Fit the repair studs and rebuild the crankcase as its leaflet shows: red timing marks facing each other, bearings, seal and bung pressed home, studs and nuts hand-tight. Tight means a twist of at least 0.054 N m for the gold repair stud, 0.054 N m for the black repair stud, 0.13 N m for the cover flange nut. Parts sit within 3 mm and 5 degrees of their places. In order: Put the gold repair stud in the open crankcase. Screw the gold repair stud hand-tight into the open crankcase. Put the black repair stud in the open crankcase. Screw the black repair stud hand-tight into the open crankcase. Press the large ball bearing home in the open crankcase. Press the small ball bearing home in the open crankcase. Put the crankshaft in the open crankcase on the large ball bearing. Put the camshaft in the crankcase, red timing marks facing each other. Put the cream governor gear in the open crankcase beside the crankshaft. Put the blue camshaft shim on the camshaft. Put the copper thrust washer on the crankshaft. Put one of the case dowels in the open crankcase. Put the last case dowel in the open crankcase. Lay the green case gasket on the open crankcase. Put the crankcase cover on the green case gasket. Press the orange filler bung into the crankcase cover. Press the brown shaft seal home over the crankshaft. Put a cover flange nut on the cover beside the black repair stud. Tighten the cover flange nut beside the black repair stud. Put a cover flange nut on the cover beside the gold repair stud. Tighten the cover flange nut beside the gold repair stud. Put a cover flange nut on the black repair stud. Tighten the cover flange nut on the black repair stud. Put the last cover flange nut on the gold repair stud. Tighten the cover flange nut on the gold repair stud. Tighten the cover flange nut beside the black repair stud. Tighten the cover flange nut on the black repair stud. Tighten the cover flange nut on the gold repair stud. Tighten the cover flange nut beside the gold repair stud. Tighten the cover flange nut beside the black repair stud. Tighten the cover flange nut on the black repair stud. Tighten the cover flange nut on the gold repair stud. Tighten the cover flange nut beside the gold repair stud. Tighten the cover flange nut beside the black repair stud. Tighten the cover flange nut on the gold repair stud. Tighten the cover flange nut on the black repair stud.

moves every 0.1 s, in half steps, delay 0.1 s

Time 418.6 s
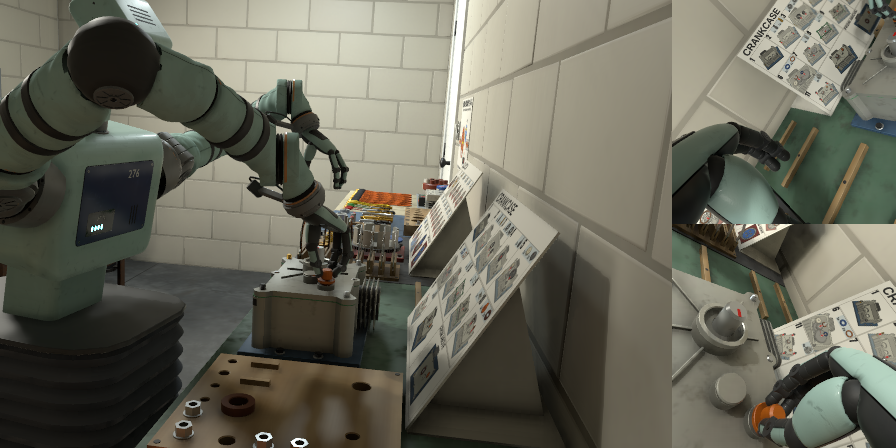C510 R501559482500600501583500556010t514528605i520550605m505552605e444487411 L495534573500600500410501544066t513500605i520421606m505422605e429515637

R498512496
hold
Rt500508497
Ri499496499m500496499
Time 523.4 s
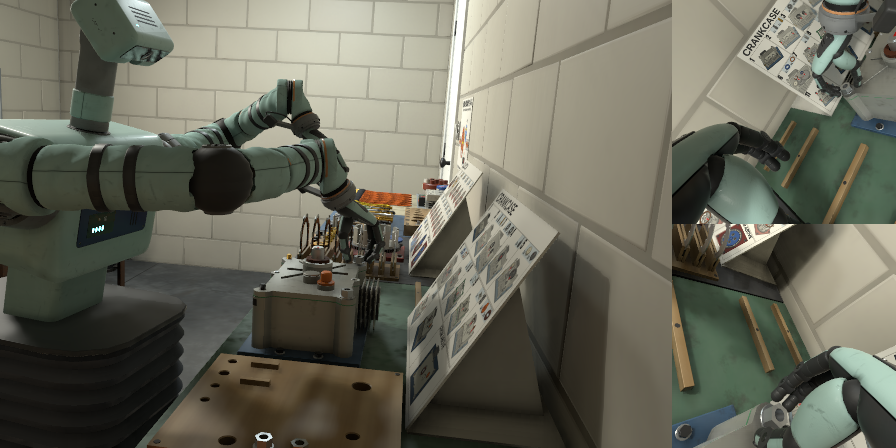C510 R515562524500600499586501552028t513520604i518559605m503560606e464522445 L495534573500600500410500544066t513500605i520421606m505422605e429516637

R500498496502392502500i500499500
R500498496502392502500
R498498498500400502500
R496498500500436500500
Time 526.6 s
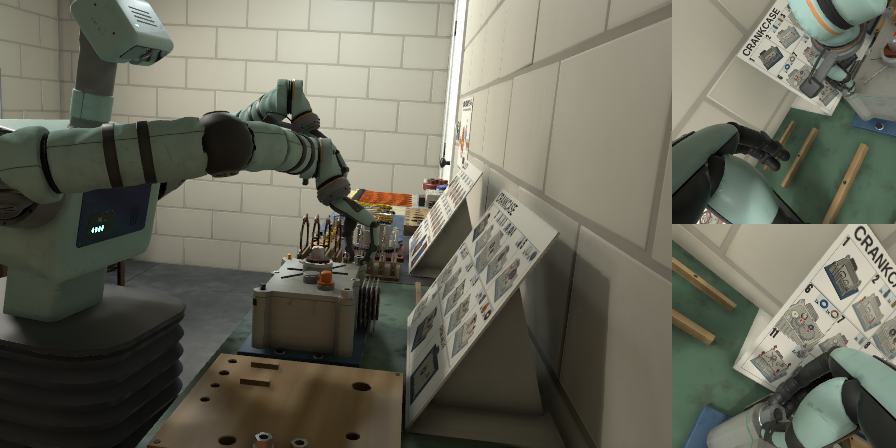C510 R516562524500600500591500458011t511527604i517551606m503550606e460510467 L495534573500600500410500544066t513500605i520421606m505422605e429516637

R498496502500496500500t500499500i500501500
R496498500500494500500t500499500i500502500m500502500
R496498500500472500500t501498500i500502500m500502500
R496498500500434500500t501497500i500503500m500503500
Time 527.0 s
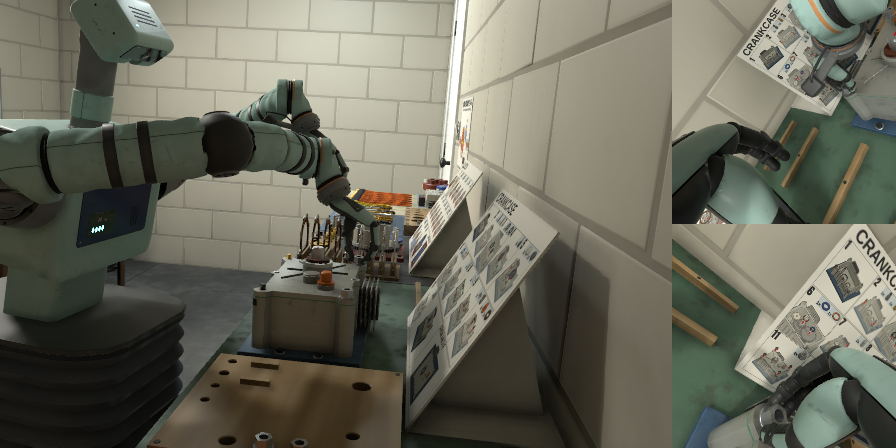C510 R516562524500600500593500464015t510525604i517553606m503552606e461511464 L495534573500600500410500544066t513500605i520421606m505422605e429516637

R496496496500408502500t501493500i500508499m500509499
R496496494500396502500t501495500i500507499m501509499
R498496496500392500500t501497500i500505500m501506500
R498496498502392500500t501499500i500501500m500501500
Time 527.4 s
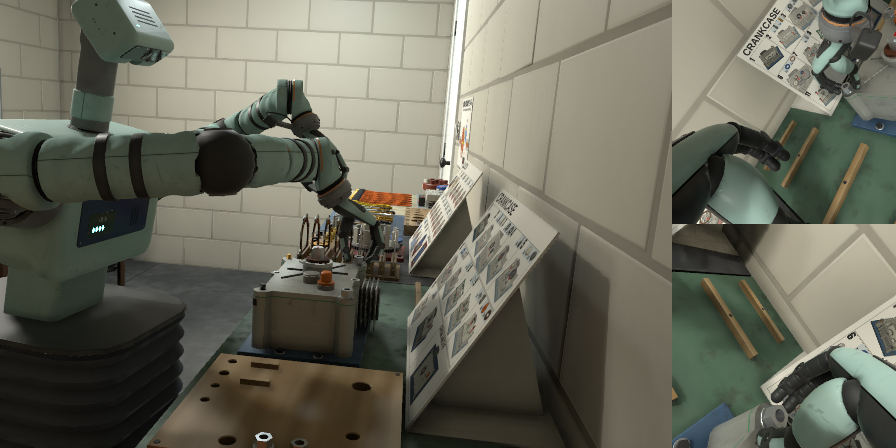C510 R515562524499600499597501523027t511520604i518559605m503559605e464516450 L495534573500600500410500544066t513500605i520421606m505422605e429515637

R498496498502392502500m500498500
R498496496500392502500
R498498496500392500500t501500500m500499500
R498498498502392502500
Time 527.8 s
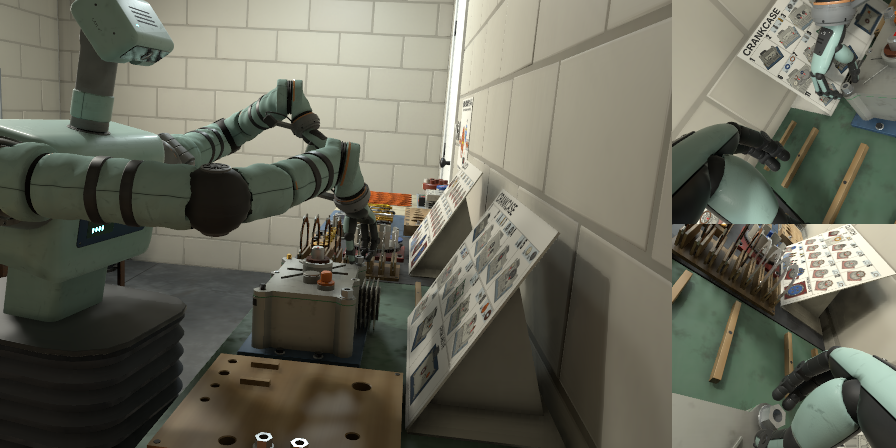C510 R515562524500600498549502587028t512519604i517560605m503560605e464528444 L495534573500600500410500544066t513500605i520421606m505422605e429516637

R496498498502416502500
R494498500502460500500
R496496498500490498500
hold
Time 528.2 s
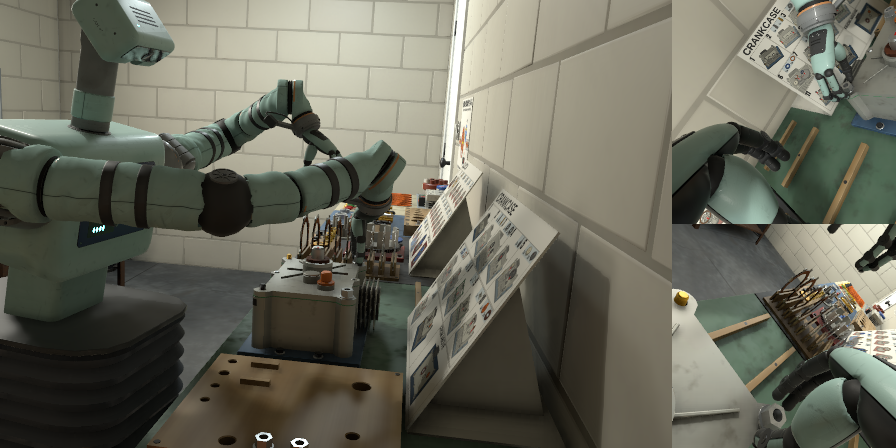C510 R515562524499600500492500600028t513519604i517560605m503560605e463529456 L495534573500600500410500544066t513500605i520421606m505422605e429516637

hold
hold
Rt500503500i500498500m500498500
Rt500505500i500495500m500495500
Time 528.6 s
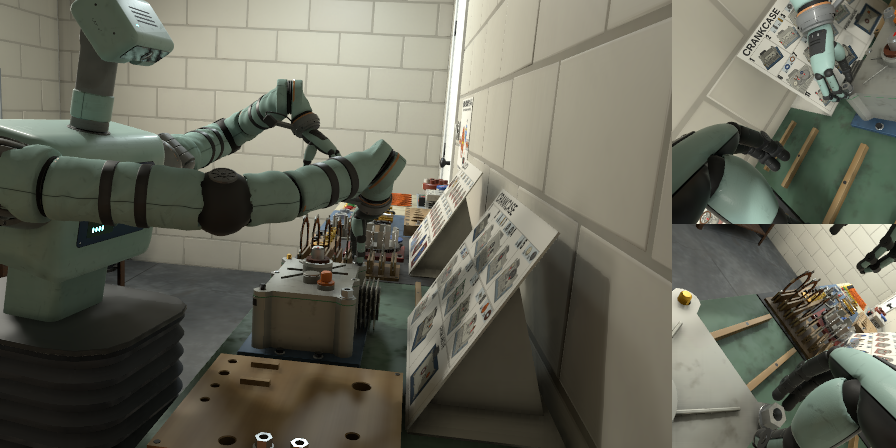C510 R515562523500600499492501600028t513519604i517560605m503560605e463529456 L495534573500600500410500544066t513500605i520421606m505422605e429516637

hold
Rt500504500i500495500m500495500
Rt500504500i500495500m500495500
Rt500504500i500495500m500495500
